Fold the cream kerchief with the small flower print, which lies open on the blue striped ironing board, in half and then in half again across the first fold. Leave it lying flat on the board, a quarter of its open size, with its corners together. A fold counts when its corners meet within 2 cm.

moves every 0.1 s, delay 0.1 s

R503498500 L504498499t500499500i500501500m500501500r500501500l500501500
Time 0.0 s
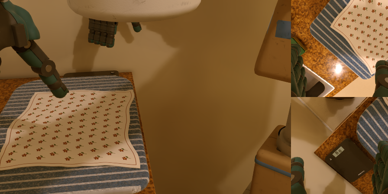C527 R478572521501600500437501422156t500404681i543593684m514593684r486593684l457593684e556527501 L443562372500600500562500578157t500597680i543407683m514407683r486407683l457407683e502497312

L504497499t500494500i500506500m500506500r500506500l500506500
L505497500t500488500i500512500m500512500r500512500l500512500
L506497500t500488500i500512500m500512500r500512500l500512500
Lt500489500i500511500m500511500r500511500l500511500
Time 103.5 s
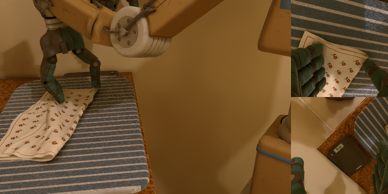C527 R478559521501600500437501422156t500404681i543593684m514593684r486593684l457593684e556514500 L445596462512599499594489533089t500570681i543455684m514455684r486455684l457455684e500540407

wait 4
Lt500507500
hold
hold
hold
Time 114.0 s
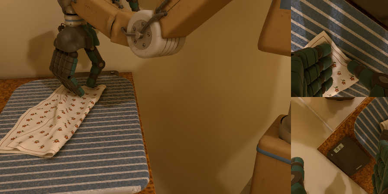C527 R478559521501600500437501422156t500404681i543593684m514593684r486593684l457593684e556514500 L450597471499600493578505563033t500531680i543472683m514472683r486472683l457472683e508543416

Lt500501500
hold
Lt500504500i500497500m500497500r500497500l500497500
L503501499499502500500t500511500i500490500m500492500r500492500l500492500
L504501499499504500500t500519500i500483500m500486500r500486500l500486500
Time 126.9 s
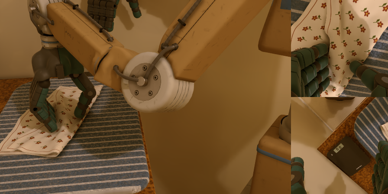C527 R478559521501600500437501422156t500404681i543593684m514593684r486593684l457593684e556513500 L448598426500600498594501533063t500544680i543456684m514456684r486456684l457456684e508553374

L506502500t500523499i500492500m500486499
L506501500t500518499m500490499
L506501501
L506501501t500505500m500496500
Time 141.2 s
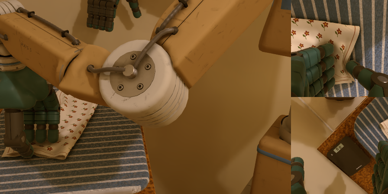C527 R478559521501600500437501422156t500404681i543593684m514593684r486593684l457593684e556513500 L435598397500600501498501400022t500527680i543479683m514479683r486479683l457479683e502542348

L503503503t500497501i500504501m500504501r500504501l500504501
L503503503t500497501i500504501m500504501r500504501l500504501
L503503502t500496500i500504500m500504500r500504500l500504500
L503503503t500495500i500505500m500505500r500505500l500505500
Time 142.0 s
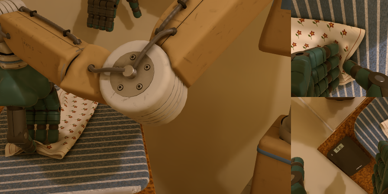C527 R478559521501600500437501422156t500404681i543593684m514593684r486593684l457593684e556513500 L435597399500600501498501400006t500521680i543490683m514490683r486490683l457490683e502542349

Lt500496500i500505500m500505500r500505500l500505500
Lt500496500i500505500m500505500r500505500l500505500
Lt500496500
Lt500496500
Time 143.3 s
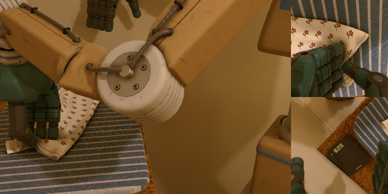C527 R478559521501600500437501422156t500404681i543593684m514593684r486593684l457593684e556514500 L435595401500600501498501400000t500518679i543496683m514496683r486496683l457497683e501542351

L502490506
L502496502
hold
hold
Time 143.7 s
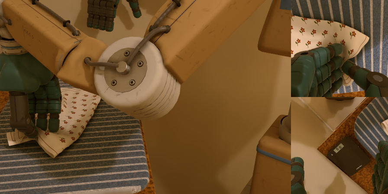C527 R478559521501600500437501422156t500404681i543593684m514593684r486593684l457593684e556514500 L435592403500600501497501400000t500518679i543496683m514496683r486496683l457497683e501542352

hold
hold
L504490507
L505482514500501501500
L507474521501501504500
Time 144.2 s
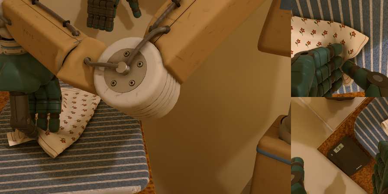C527 R478559521501600500437501422156t500404681i543593684m514593684r486593684l457593684e556514500 L436589406500600501497501400000t500518679i543496683m514496683r486496683l457497683e500542354

L508471524502501507500
L508468526503501510500
L508469527504501511500
L508474529505501511500
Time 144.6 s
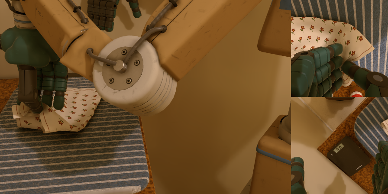C527 R478559521501600500437501422156t500404681i543593684m514593684r486593684l457593684e556514500 L438576417486599505495504400000t500518679i543496683m514496683r486496683l457497683e500543357

L509480532505501509500
L509487536505501507500
L509495539504501504500
L509504539503501501500
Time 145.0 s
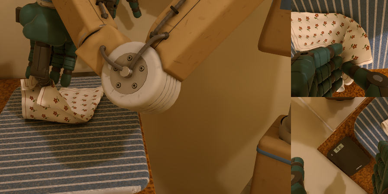C527 R478559521501600500437501422156t500404681i543593684m514593684r486593684l457593684e556513500 L441571430476596511493510401000t500518679i543496683m514496683r486496683l457497683e503549368

L509510537501502499500
L507517533499501496500
L507521530497501493500
L506521526496501492500
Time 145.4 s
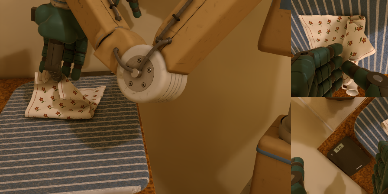C527 R478559521501600500437501422156t500404681i543593684m514593684r486593684l457593684e556514500 L443578446480597512492510401000t500518679i543496683m514496683r486496683l457497683e506552386

L505517522496501493500
L504511515497501495500
L504506509498500497500
hold
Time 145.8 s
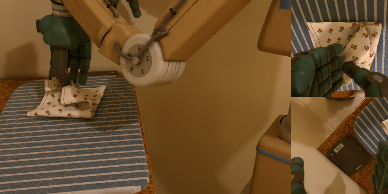C527 R478559521501600500437501422156t500404681i543593684m514593684r486593684l457593684e556514500 L444585454491599506492505400000t500518679i543496683m514496683r486496683l457497683e506550396

L502499501
L502498500501500500500
hold
hold
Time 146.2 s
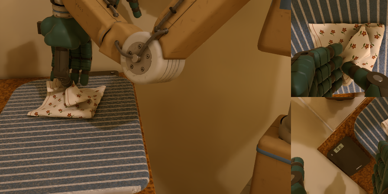C527 R478559521501600500437501422156t500404681i543593684m514593684r486593684l457593684e556514500 L445586455491599506492506400000t500518679i543496683m514496683r486496683l457497683e506550396

hold
hold
L501498500
hold
hold
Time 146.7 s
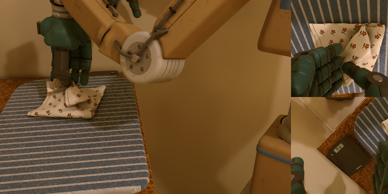C527 R478559521501600500437501422156t500404681i543593684m514593684r486593684l457593684e556514500 L445586455491599507492506400000t500518679i543496683m514496683r486496683l457497683e506550396

hold
L502493503501500502500
L503489506502500503500
L503487508503500504500
L503489507502500504500
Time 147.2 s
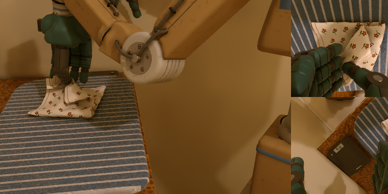C527 R478559521501600500437501422156t500404681i543593684m514593684r486593684l457593684e556514500 L445583457489599509492508401000t500518679i543496683m514496683r486496683l457497683e507550396

L503492505501500502500
hold
hold
hold
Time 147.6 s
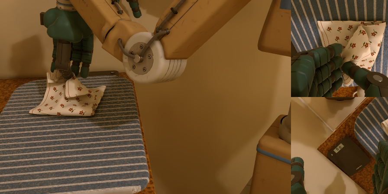C527 R478559521501600500437501422156t500404681i543593684m514593684r486593684l457593684e556514500 L445581459486599510492509401000t500518679i543496683m514496683r486496683l457497683e507550397

hold
hold
L503504507498501497500
L503511513496501495500
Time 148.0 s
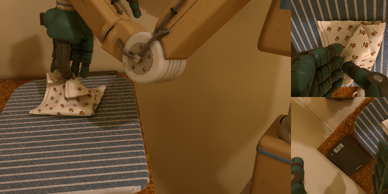C527 R478559520501600500437501422156t500404681i543593684m514593684r486593684l457593684e556514500 L445583460489599508491507401000t500518679i543496683m514496683r486496683l457497683e507550398

L502515513495501494500
L502516509495500494500
L501513505497500495500
L502510502498500497500
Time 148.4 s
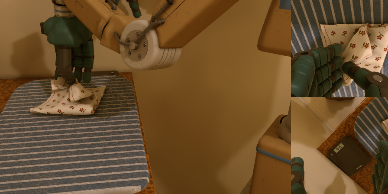C527 R478559521501600500437501422156t500404681i543593684m514593684r486593684l457593684e556514500 L445589464498600502491502400000t500518679i543496683m514496683r486496683l457497683e505546406

L502506501498500498500
L503503501
L502500502500500499500
L502499501
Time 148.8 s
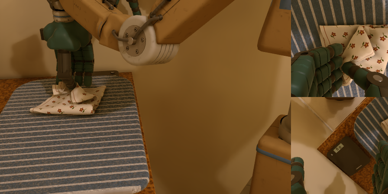C527 R478559521501600500437501422156t500404681i543593684m514593684r486593684l457593684e556514500 L445592464501600501491501400000t500518679i543496683m514496683r486496683l457497683e504544407

hold
L502498499500500501500
hold
L502498500
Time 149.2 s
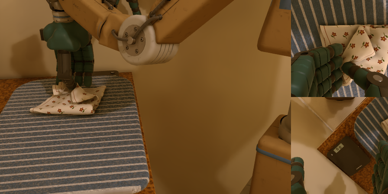C527 R478559521501600500437501422156t500404681i543593684m514593684r486593684l457593684e556514500 L445592464500600501491501400000t500518679i543496683m514496683r486496683l457497683e504544407

hold
L502498502t500485493i500501498m500501498r500501498l500501498
L502498503t500501498i500487500m500487500r500487500l500487500
L503498504t500512501i500479501m500479501r500479501l500479501
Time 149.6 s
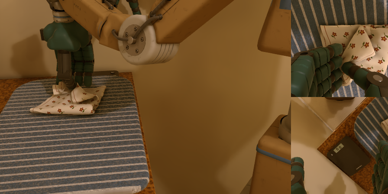C527 R478559521501600500437501422156t500404681i543593684m514593684r486593684l457593684e556514500 L445592465500600500491500400000t500517679i543493683m514493683r486493683l457493683e504544408

L503498505t500515502i500482501m500480501r500480501l500482501
L503498505i500486501m500485501r500485501l500486501
L503497506t500508501i500493500m500493500r500493500l500493500
L503498507
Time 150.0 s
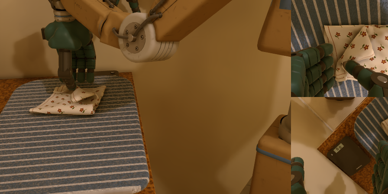C527 R478559521501600500437501422156t500404681i543593684m514593684r486593684l457593684e556514500 L445592467500600500491500400030t500529680i543474684m514474684r486474684l457474684e505543410

L502498508
L502498508
L503496507
L503491504501500501500
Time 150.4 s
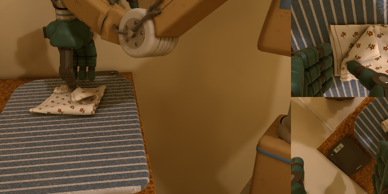C527 R478559521501600500437501422156t500404681i543593684m514593684r486593684l457593684e556514500 L445592471500600500491500400032t500530680i543473684m514473684r486473684l457473684e504542412

L503484502502500502500
L503476500503500503500
L503473501503500504500
L502481501502500503500
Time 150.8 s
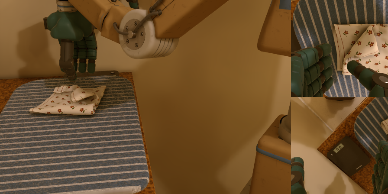C527 R478559521501600500437501422156t500404681i543593684m514593684r486593684l457593684e556514500 L446583471495600504491504400032t500531680i543473684m514473684r486473684l457473684e505543411

hold
hold
hold
L506499494503501499500t500503500i500497500m500497500r500497500l500497500
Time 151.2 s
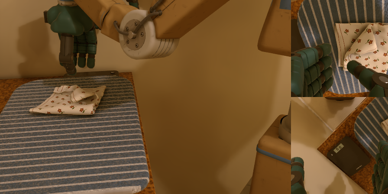C527 R478559521501600500437501422156t500404681i543593684m514593684r486593684l457593684e556514500 L446582472495600505491504400032t500531680i543473684m514473684r486473684l457473684e505543411

L511501487506502497500t500508500i500491500m500491500r500491500l500491500
L516503480510503495500t500514500i500486500m500486500r500486500l500486500
L518504476512504494500t500518500i500483500m500483500r500483500l500483500
L518506472512504495500t500516500i500486500m500486500r500486500l500486500
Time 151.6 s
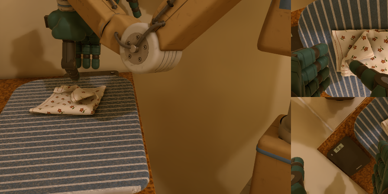C527 R478559521501600500437501422156t500404681i543593684m514593684r486593684l457593684e556514500 L451584465501598518487518402054t500540680i543460684m514460684r486460684l457460684e506549397

L516506473511504496500
L514505476509503497500
L511503481507502498500
L509502486505502499500
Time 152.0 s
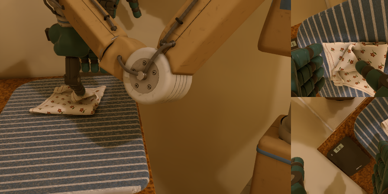C527 R478559521501600500437501422156t500404681i543593684m514593684r486593684l457593684e556514500 L457586454505595532484533407073t500551680i543452684m514452684r486452684l457452684e509554379

L506501491503502499500
L504500496
L502499498
hold
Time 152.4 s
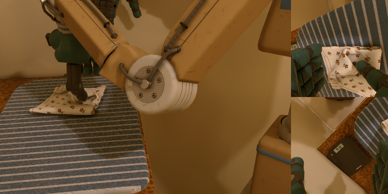C527 R478559521501600500437501422156t500404681i543593684m514593684r486593684l457593684e556513500 L458587452507594534483535408074t500551680i543452684m514452684r486452684l457452684e509554374

hold
L503504504
L504510509
L504510513
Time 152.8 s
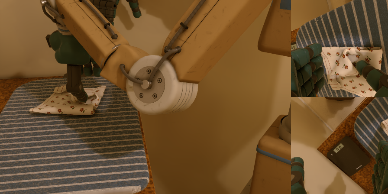C527 R478559521501600500437501422156t500404681i543593684m514593684r486593684l457593684e556514500 L459590454507594534483535408074t500551680i543452684m514452684r486452684l457452684e511555376

L504505516
L505501517
L505499518
L505498517
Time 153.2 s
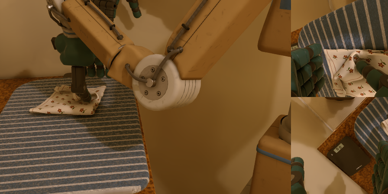C527 R478559521501600500437501422156t500404681i543593684m514593684r486593684l457593684e556514500 L460592461507594534483534408074t500551680i543452684m514452684r486452684l457452684e512556384

L505497517
L505497518
L504497518
L505497518
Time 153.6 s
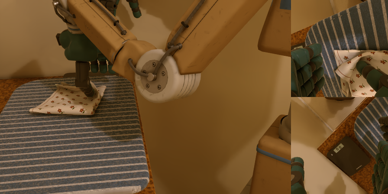C527 R478559521501600500437501422156t500404681i543593684m514593684r486593684l457593684e556514500 L461592469507594534483534408074t500551680i543452684m514452684r486452684l457452684e513556391

L505497516
L504497510
L502498503
hold
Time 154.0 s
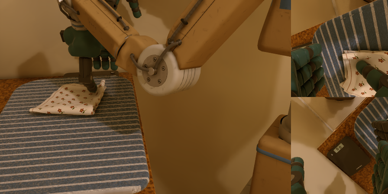C527 R478559521501600500437501422156t500404681i543593684m514593684r486593684l457593684e556514500 L461591474507594534483534408074t500551680i543452684m514452684r486452684l457452684e514555395

hold
hold
hold
L501489504500503501500
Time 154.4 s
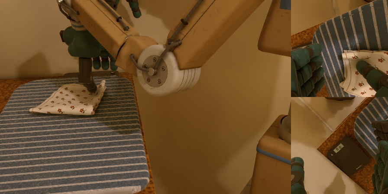C527 R478559521501600500437501422156t500404681i543593684m514593684r486593684l457593684e556514500 L461591473507594534483535408074t500551680i543452684m514452684r486452684l457452684e514556395

L499481506499509501500
L498483507497522502500
L498491506495534503500
L498495506495540503500
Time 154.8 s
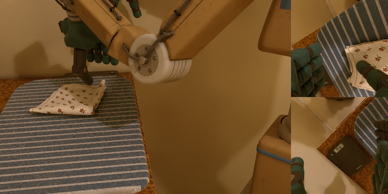C527 R478559521501600500437501422156t500404681i543593684m514593684r486593684l457593684e556514500 L460586476515596525448529420074t500551680i543452684m514452684r486452684l457452684e508549402

L497496505495540503500
L496498504495541504500
L495500504496541506500
L493503502497540506500
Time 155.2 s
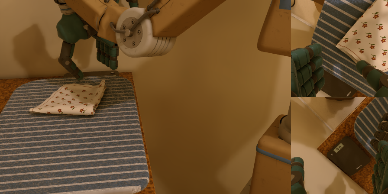C527 R478559521501600500437501422156t500404681i543593684m514593684r486593684l457593684e556514500 L457586478520598509412522458074t500551680i543452684m514452684r486452684l457452684e503539414

L492506500498540505500
L492507500498539505500
L493505500498535505500
L497502500499521504500
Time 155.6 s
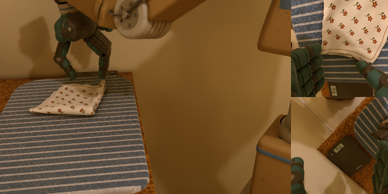C527 R478559521501600500437501422156t500404681i543593684m514593684r486593684l457593684e556514500 L453590477515599494403516516074t500551680i543452684m514452684r486452684l457452684e502533421

L501499499500507502500
L502498499
hold
hold
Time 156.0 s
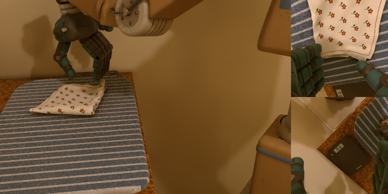C527 R478559521501600500437501422156t500404681i543593684m514593684r486593684l457593684e556514500 L452590477514599494403515518074t500551680i543452684m514452684r486452684l457452684e502534421

L502497498502498505500
L502497496504496510500
L504499494504496511500
L504500494503497510500
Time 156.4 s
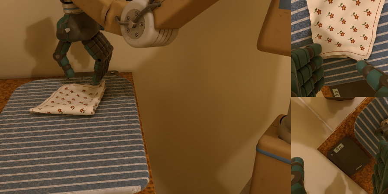C527 R478559521501600500437501422156t500404681i543593684m514593684r486593684l457593684e556514500 L452590476503600499401503515074t500551680i543452684m514452684r486452684l457452684e507542417

L505503496502498508500
L506505499501498505500
L507505499500498504500
L508504499500499503500
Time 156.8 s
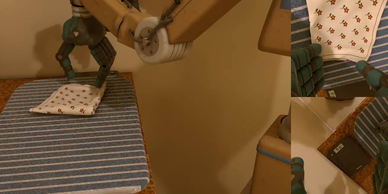C527 R478559521501600500437501422156t500404681i543593684m514593684r486593684l457593684e556514500 L454592475494600501401493511074t500551680i543452684m514452684r486452684l457452684e513548415

L509502499500500502500
L509501499
L507500500
L504499500
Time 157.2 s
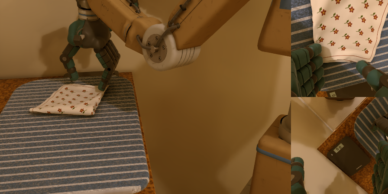C527 R478559521501600500437501422156t500404681i543593684m514593684r486593684l457593684e556514500 L456594475492600501401492511074t500551680i543452684m514452684r486452684l457452684e517550415

hold
hold
L499494500500501499500
L497490501500503498500
L495494503499507496500
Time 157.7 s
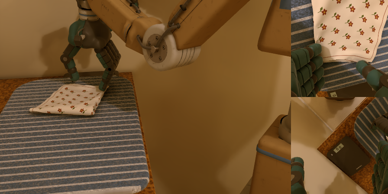C527 R478559521501600500437501422156t500404681i543593684m514593684r486593684l457593684e556514500 L456592475493600501401493513074t500551680i543452684m514452684r486452684l457452684e515549415

L494502504498510494500
L495507505499510494500
L497508504500508495500
L499508501500505498500
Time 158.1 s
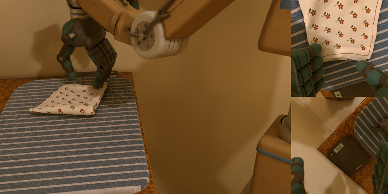C527 R478559521501600500437501422156t500404681i543593684m514593684r486593684l457593684e556514500 L453594477501600499403502526074t500551680i543452684m514452684r486452684l457452684e509542417

L501507500
L503505500
L503502500
L502502499
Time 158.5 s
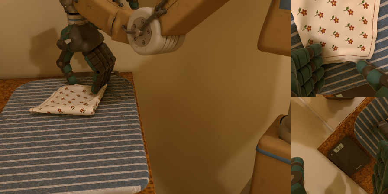C527 R478559521501600500437501422156t500404681i543593684m514593684r486593684l457593684e556514500 L452597477502600499404502529074t500551680i543452684m514452684r486452684l457452684e509543417

hold
hold
hold
L504501499t500503500i500497500m500497500r500497500l500497500
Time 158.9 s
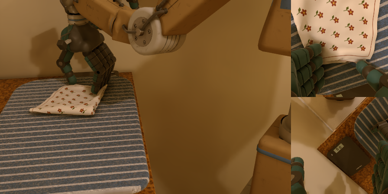C527 R478559521501600500437501422156t500404681i543593684m514593684r486593684l457593684e556513500 L452597477502600499404502529074t500551680i543452684m514452684r486452684l457452684e509542417

L505501499t500510500i500490500m500490500r500492500l500492500
L506502498t500518500i500483499m500483499r500486500l500486500
L506501498t500519500i500482499m500482499
L506497498t500518499i500485499m500484499
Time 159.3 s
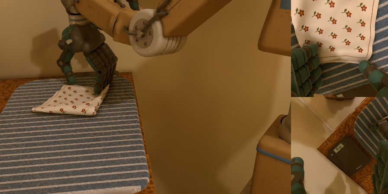C527 R478559521501600500437501422156t500404681i543593684m514593684r486593684l457593684e556513500 L453598477502600500404502529096t500562681i543440684m514440684r486440684l457440684e510544417

L506493498t500514499i500489499m500489499
L505487498t500506499i500496500m500499500
L505483498t500495500i500502500m500502500
L505483498t500484501i500506500m500506500r500506500l500506500
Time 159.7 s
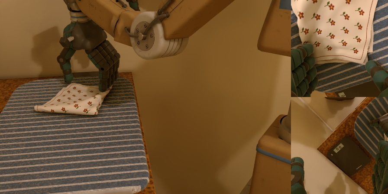C527 R478559521501600500437501422156t500404681i543593684m514593684r486593684l457593684e556514500 L455594476502600500404502529112t500572680i543435683m514435683r486435683l457435683e510544417

L505486499t500494500i500503500m500503500r500503500l500503500
L504491500t500492501i500504500m500504500r500504500l500504500
L503495500t500501500i500499500m500499500r500499500l500499500
hold
